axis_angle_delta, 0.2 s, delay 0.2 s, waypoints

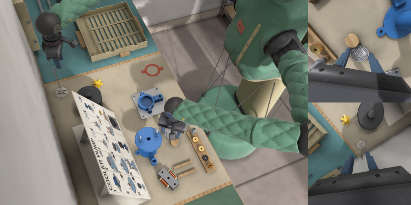R 1006 -50 224, 0 0 -100, 34 94 0, 36. L 637 305 13, 0 0 -100, 78 -63 0, 55. Base. Camera 987 878 1306, -22 -49 -85, -94 34 5

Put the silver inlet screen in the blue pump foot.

right position: 0.0 0.1 0.1; rotation: 0.19 -0.10 0.98 0.7
left position: 0.0 0.0 0.0; rotation: -0.97 -0.11 -0.21 0.2; gripper: 4.5
base: 0.0 0.0 0.0
